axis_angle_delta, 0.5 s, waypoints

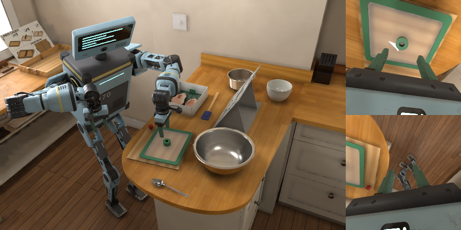R 358 -248 194, 0 0 -100, -55 -83 0, 46. L 546 9 121, 0 0 -100, 40 -92 0, 71. Base. Camera 1464 -794 1107, -59 56 -59, 72 70 -6

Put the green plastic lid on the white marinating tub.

right position: 0.0 0.0 0.0
left position: -0.1 0.6 -8.3; rotation: -0.97 0.26 0.02 0.2; gripper: 6.7
base: 0.0 0.0 0.0
